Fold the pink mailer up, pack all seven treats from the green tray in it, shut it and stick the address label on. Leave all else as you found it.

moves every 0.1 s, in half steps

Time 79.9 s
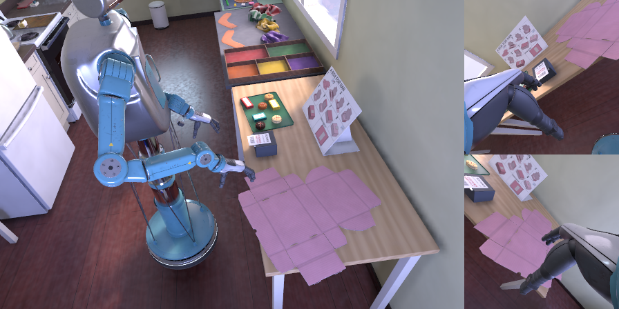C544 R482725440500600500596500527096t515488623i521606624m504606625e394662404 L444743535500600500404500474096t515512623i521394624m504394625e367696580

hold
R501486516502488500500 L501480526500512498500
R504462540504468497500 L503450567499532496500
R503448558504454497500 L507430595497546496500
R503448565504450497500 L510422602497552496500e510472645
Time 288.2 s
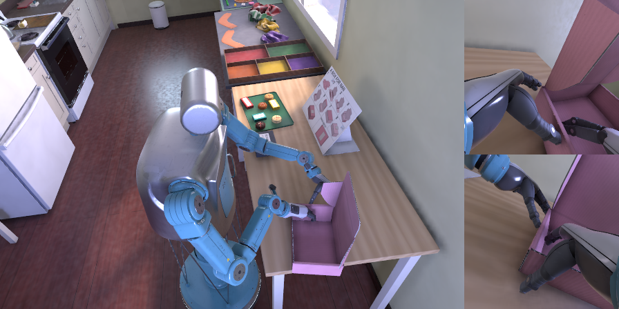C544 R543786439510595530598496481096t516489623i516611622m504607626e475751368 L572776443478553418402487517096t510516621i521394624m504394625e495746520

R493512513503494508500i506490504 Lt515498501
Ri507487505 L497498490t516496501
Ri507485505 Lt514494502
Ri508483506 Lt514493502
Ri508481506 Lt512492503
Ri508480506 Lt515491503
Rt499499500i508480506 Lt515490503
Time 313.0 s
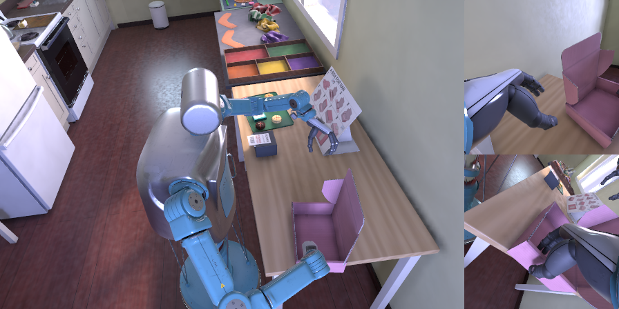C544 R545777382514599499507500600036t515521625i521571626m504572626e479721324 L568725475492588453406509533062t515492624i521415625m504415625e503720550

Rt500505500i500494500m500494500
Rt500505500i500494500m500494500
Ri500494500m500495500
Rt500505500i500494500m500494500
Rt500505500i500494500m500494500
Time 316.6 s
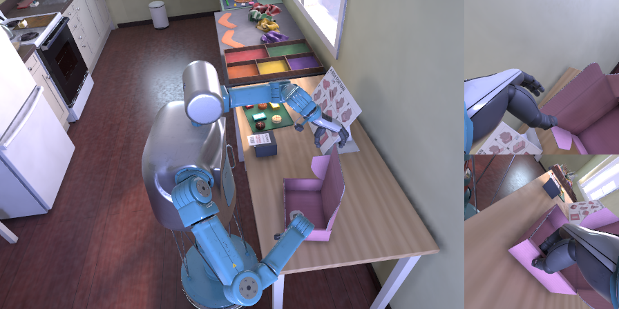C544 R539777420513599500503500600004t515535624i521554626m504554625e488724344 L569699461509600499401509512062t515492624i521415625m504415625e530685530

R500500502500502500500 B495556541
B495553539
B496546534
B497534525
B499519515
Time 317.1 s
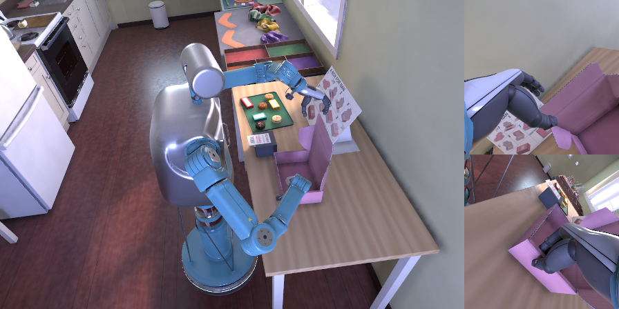C544 R541777462513599501490500599004t515535624i521554626m504554625e500724378 L565699507509600500400509498062t515492624i521415625m504415625e517685569

hold
hold
hold
hold
hold
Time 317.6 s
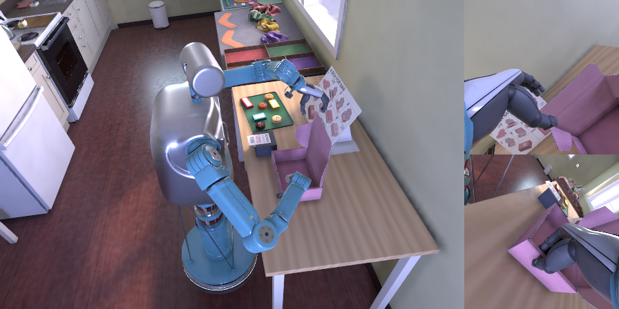C544 R541777463513599502489500599004t515535624i521554626m504554625e501724380 L564699508509600500400509498062t515492624i521415625m504415625e516685571

hold
R501500498
hold
hold
R501498498500504500500t500513496i500490496m500497499 L513502500
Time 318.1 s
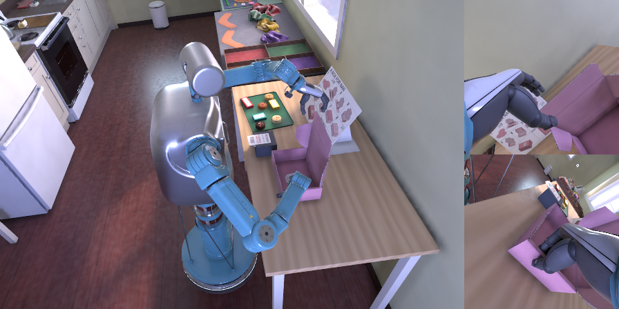C544 R541777463513599502489500599004t515535624i521554626m504554625e501724380 L564699508509600500400509498062t515492624i521415625m504415625e516685571

R503496497499506497500t500502500i500498500m500499500 L525506500500502500500
R518494498492504491500t500499500i500501500m500501500 L533506503500504500500
R535496501486500485500t500499500i499502500m500501500 L535504503
R558508516483500482500t500499499i499502499m500502499 L534502501500502500500
R571522528482500483500t500499499i500503499m500503499 L530502500500502500500
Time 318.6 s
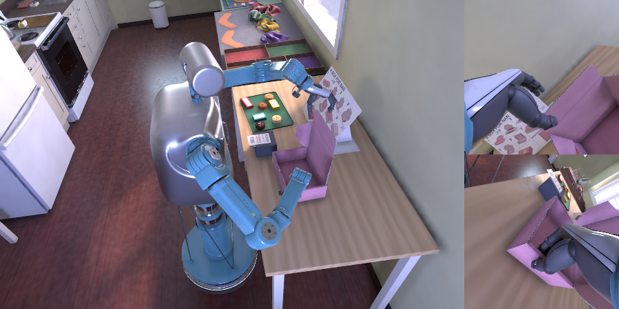C544 R549777464523597493492509599009t515531625i521555626m504556625e504725384 L572700508508600500400508500062t515492624i521415625m504415625e517685569

R562538523489498490500t501494499i500510499m500509499 L518510502
R542546512t501487500i500515500m500515500 L506522502
R522540503t500484500i500518500m500516500 L498534499
R506528502t500483500i500518500m501518501 L496542499
R499522502t500483500i501518500m501517501 L496544501
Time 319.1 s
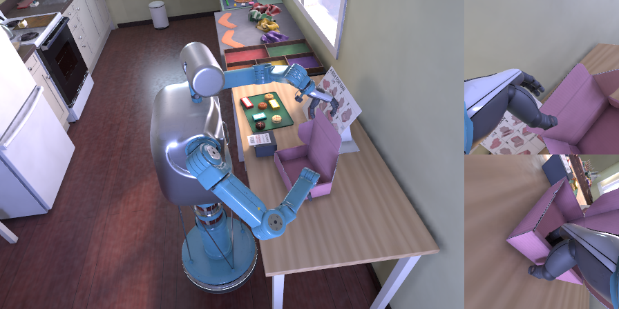C544 R559786467527596489491514599043t515516624i521574625m504574625e508728393 L575707508509600500400509500062t515492624i521415625m504415625e516689570

R497520501t500482500i500518500m500518500 L494544500
Rt500482500i500524500m500518500 L492544499
Rt500484500i501534498m500518500 L494542498
R500516500t500488498i502537494m500515500 L500528500
Ri503534492
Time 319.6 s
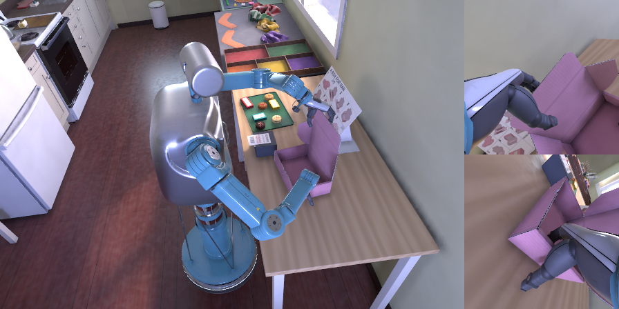C544 R559786467528596490492513599088t515492624i519589627m504600626e508728393 L573717508509600500400509500062t515492624i521415625m504415625e515695571

Rt500497499i503523491
Ri503508497
Rt501499500i500492504m501505500
Rt500499500i499490504 Lt500499500i500501500m500501500
Ri499491504m502506500 Lt500495500i500505500m500505500
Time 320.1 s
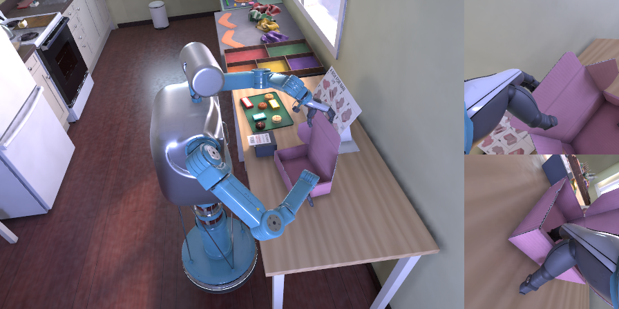C544 R559787467528596491492512599096t516487623i522611622m503603625e508729393 L573717508509600500400509500062t515492624i521415625m504415625e515695571

Ri499494502m502507500
Rt500501500i500495502m502508500 Lt500495500i500505500m500505500
R497512497m502508500 Lt500496500i500505500m500505500
Ri500494502 Lt500496500i500505500m500505500
Ri500494502m502508500 Lt500496500i500505500m500505500
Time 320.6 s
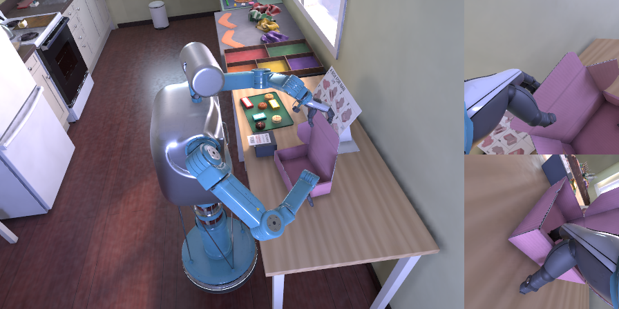C544 R559787467528596491492512599096t516488623i521607624m504604626e508729393 L573717508509600500400509500048t515485624i521422625m504422625e515695571

Lt500496500i500505500m500505500
Rm502507499 Lt500496500i500505500m500505500
Ri500495502 Lt500496500i500505500m500505500
Rm502507499 Lt500496500i500500499m500505500
Ri501495502 Lt500496500i500499500m500505500
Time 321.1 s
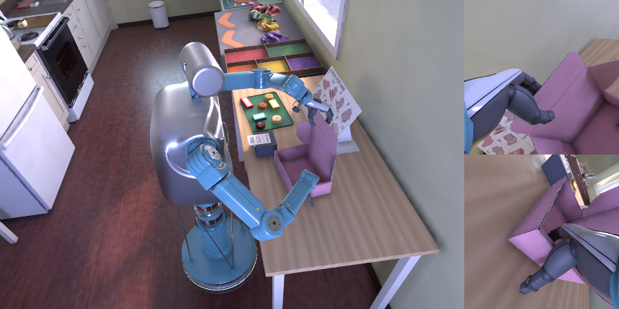C544 R559787467528596491492511599096t516488623i521606624m504607625e507729393 L573717508509600500400509500036t515480624i521427625m504430625e515695571

Ri501495502 Lt500496500m500505500
Lt500496500m500502500
Rm501505499 Lt500495500m500499500
Lt500495500m500499500
Lt500495500
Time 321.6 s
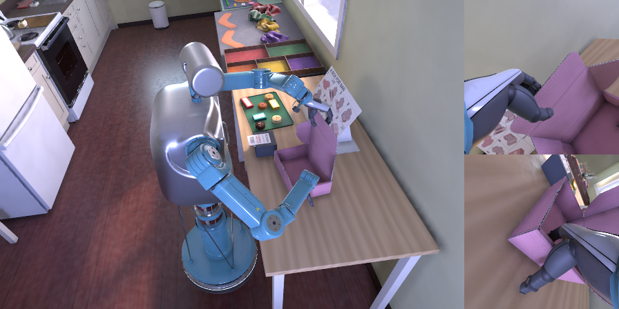C544 R559787468528596491492511599096t516488623i521605624m505610625e508729393 L573717508509600500400509500030t515473624i521426626m504432626e515695571

Rm501502499 Lt500496500
Rm500500499 Lt500496500
Rm500498500 Lt500496500
Ri502496501m499496501 Lt500496500
Ri503496501m499496501 Lt499496500
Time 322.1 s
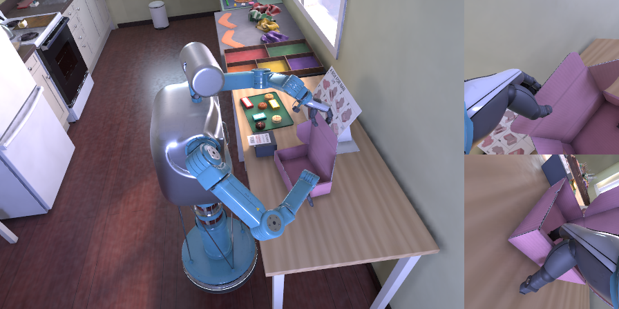C544 R559787468527596491492511599096t515488623i520605624m505610624e508729393 L573717508509600500400509500024t516467625i521426626m504432626e515695571

Lt499496500
Rm500498500 Lt500496500
Rm500499500 Lt500496500
Lt500496500
Ri503496501 Lt500496500
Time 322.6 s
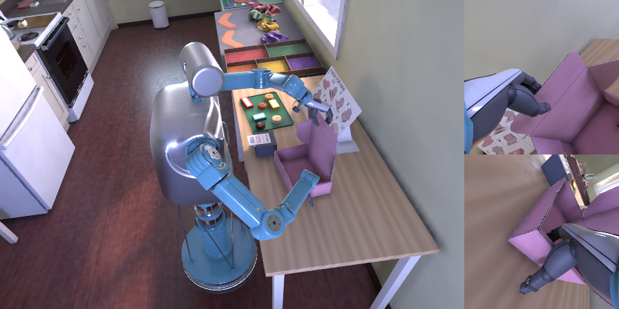C544 R559787468527596492492511599096t516488623i520605624m504607625e508729393 L573717508509600500400509500018t515462625i521426626m504432626e515695571

Lt500496500
Lt500499499i500503499m500502499
Ri504496501 Lt500495498i500506499m500504499
Ri503494502 Lt501491497i500508499m500506499
Ri503492502 Lt501489496i500508499m500506499
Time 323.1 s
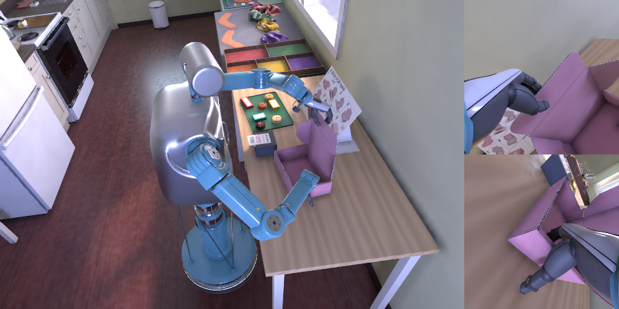C544 R559787468527596492492511599096t516488623i521606624m504607625e508729393 L573717508509600500400509500008t515455623i521431625m504435625e515695571

Ri503490503 Lm500504499
Ri503489503 Lt500495498i500504499m500503499
Ri503487503 Lt500498499
Ri502487503
Ri502486503 Lt500497499
Ri502486503
Lt500496499
Ri502486503 Li500504499
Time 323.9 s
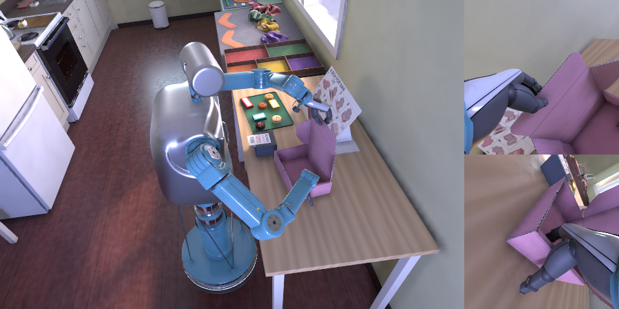C544 R559787468527596492492511599096t516488623i521602625m504607625e508729393 L573717508509600500400509500000t516450622i521434624m504438624e515695571

Lt500496498
Ri502487503 L499502502499500491500t500495498m500503499
L495508502500500468500e486516529
L491512501500500449500
Ri502488502 L491516501500500449500
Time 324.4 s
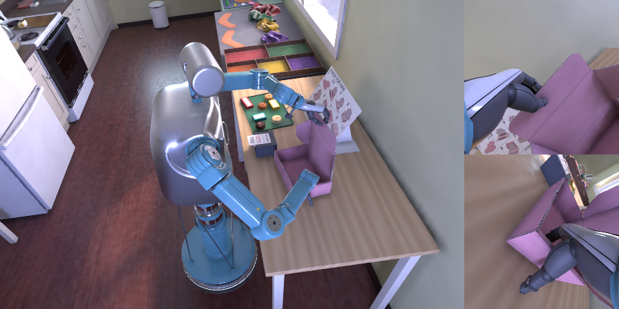C544 R559787468527596492492511599096t516488623i521601625m504607625e508729393 L572718508534594500406534500000t517449621i521434624m504438624e512699576

L496520501500500456500i499505499
L499524502501500460500t499497499
L502530501501500460500
Ri502488503 L504540501502500458500e475544511
L504548501500500458500e475546506
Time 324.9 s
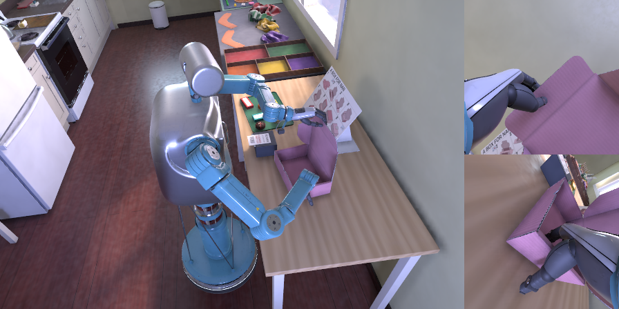C544 R559787468527596492492511599096t516488623i521601625m504607625e508729393 L573721508569573499427569500000t516447620i521431625m504437625e507709580

L506552502502500458500
Ri502489502 L508554503501498460500
L510552501501498460500
L510550501501500460500
L510552501502500463500t500499499i500506499e487534481
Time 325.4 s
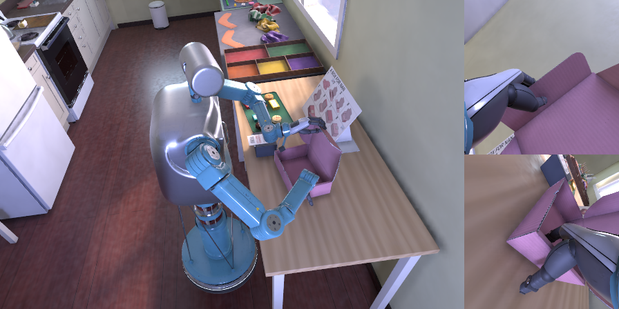C544 R559787468527596492492511599096t516488623i521601625m504607625e508729393 L575729509591541499459591500000t516447620i521432625m504435625e501721579

L510546501502500469500m500507498
L506534500
L504524499501500498500i500508499m501507498
hold
hold
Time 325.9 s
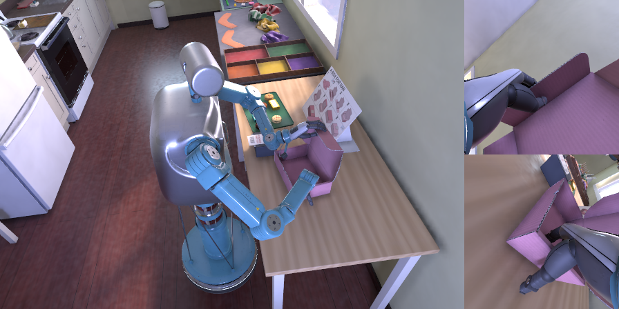C544 R559787468527596492492511599096t516488623i521601625m504607625e508729393 L576732509596529500471596500000t516447620i521432625m504433626e500724576

Li500507498
hold
hold
hold
hold
hold
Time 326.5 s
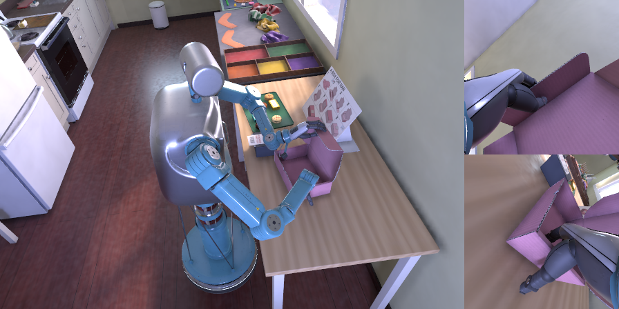C544 R559787468527596492492511599096t516488623i521601625m504607625e508729393 L576732509596529500471596500000t516447620i521432625m504433626e500724576

hold
hold
Lt501498500
hold
Lm500507498
hold
hold
hold
Lt500498499
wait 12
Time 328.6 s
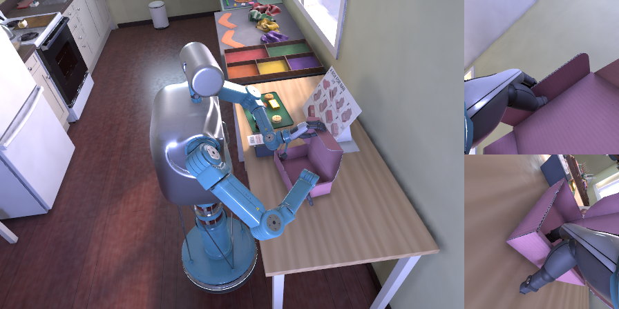C544 R559787468527596492492511599096t516488623i521601625m504607625e508729393 L576732509596529500471596500000t517446620i521431625m504433626e500724576

hold
Li500506499
hold
hold
hold
hold
Lt501498499
hold
hold
hold
hold
hold
Ri501489502
hold
hold
Ri502489502
Lt501497498
hold
hold
hold
hold
hold
Lt500498499
hold
hold
hold
hold
Lm500507498
hold
Ri503489502
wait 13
Ri502489502
hold
hold
hold
hold
hold
hold
hold
hold
hold
L502524501500500494500
